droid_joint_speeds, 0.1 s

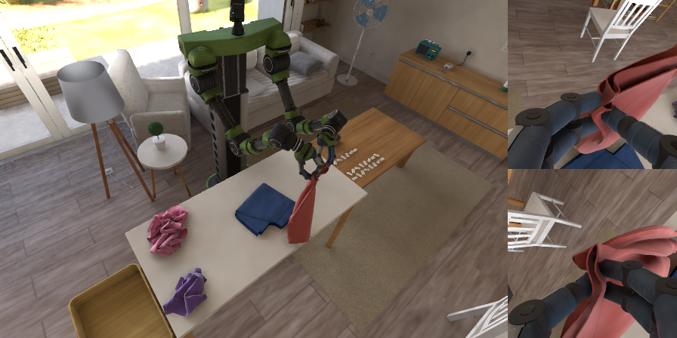R joints -10 49 91 31 -73 142, 788 -54 1275, 55 23 -81, -48 -71 -52, 0, tips 0 -2 144, 12 14 145, -12 14 146. L joints 3 35 102 65 -89 89, 733 76 1226, 70 -36 -61, -25 -93 27, 0, tips 0 16 143, 12 0 145, -12 2 145. Torso joints 656. Base. Camera 1282 -689 2140, -56 36 -75, 50 87 5

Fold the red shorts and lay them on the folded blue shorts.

[0.00, 0.00, 0.00, 0.00, 0.00, 0.00, 1.00, 0.000, 0.000, 0.000, 0.000, 0.000, 0.000, 0.000, 0.000, 0.000, 0.00, 0.00, 0.00, 0.00, 0.00, 0.00, 1.00, 0.000, 0.000, 0.000, 0.000, 0.000, 0.000, 0.000, 0.000, 0.000, 0.000, 0.000, 0.000, 0.00]
